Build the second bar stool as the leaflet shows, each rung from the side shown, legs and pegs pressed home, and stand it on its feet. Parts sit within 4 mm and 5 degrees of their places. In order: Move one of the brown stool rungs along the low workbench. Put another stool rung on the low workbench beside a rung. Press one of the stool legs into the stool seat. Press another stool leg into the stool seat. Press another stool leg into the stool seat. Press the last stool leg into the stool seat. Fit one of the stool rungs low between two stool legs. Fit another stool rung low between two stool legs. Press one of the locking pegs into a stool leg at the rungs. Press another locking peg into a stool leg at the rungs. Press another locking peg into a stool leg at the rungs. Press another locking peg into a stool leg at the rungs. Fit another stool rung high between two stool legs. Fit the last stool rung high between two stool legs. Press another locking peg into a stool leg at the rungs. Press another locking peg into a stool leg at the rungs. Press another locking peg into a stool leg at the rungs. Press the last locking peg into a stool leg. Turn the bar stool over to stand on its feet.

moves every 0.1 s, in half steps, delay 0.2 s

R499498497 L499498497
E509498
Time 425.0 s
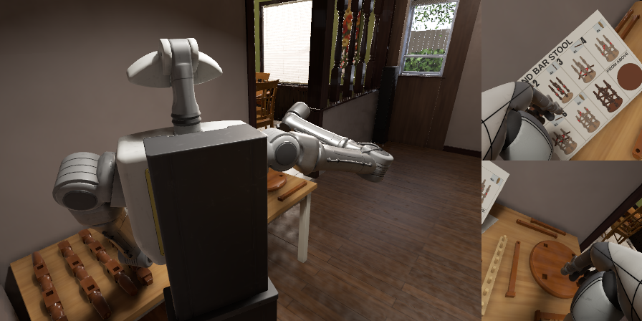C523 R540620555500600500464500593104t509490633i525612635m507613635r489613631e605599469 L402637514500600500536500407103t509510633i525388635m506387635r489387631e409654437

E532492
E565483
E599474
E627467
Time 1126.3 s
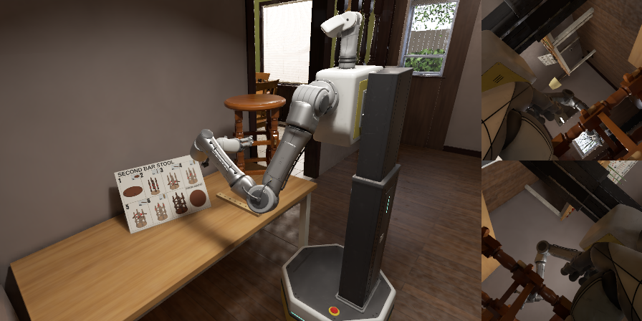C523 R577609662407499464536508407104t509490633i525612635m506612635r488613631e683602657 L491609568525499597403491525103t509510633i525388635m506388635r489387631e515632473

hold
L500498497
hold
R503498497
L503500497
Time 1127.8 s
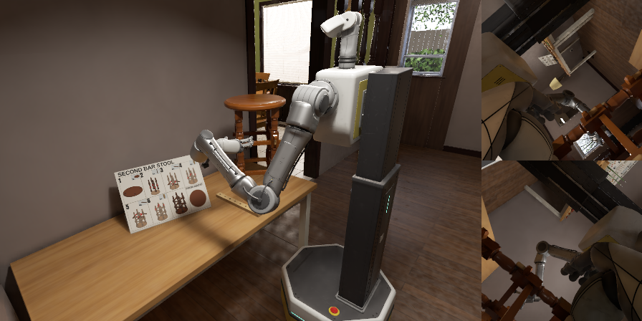C523 R577609662407499464536508407104t509490633i525612635m506612635r488613631e683602657 L491609567525499597404491525103t509510633i525388635m506388635r489387631e515632472

done
